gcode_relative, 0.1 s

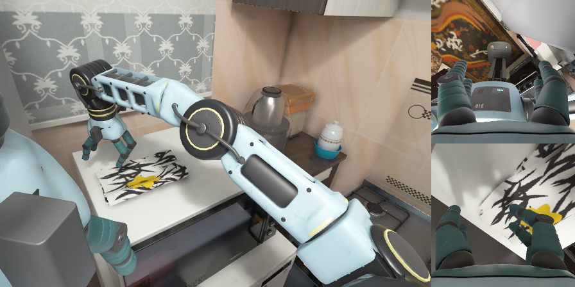R 572 -530 58, -1 -13 -99, -100 3 0, 77, tips 19 -75 127, 19 18 131, -19 18 131, -19 -74 127. L 344 -64 282, 0 0 -100, 0 -100 0, 112, tips 19 66 131, 19 -66 131, -19 -66 131, -19 66 131. Camera 254 -27 458, 10 -85 -53, -98 -16 7

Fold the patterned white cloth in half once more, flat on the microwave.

T1 G91 G1 X1.4 Y-2.3 Z0.4 A-1.0 B1.4 C6.7 S77.1
